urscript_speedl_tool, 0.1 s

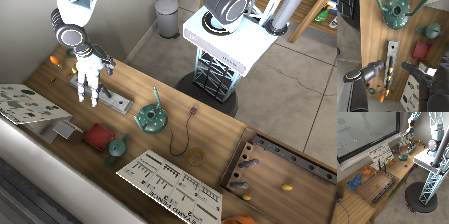R -313 671 419, 0 100 0, -41 0 -91, 46, tips 0 -36 176, 30 123 159, 0 34 178, -30 125 157. Base. Camera 974, -6 93 36, 100 6 0

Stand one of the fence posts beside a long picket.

speedl(in_tool([0.194, 0.017, -0.058, 0.00, 0.02, -0.41]), a=5)
rq_move(178)
set_thumb([0.000, 0.000, 0.000])
set_index([0.000, 0.000, 0.000])
set_middle([0.000, 0.000, 0.000])
set_ring([0.000, 0.000, 0.000])
set_base([0.000, 0.000, 0.00])
